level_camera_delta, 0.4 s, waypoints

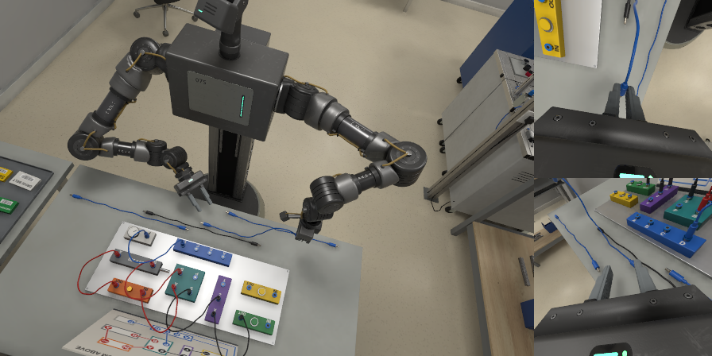R -67 1094 568, 59 50 -64, -74 0 -68, 38. L 274 1009 435, -2 100 1, 26 -1 97, 12. Base. Camera 1986, 13 83 54, 99 -16 0

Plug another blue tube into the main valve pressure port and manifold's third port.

R500500500 L362420532514502547488 B500500500
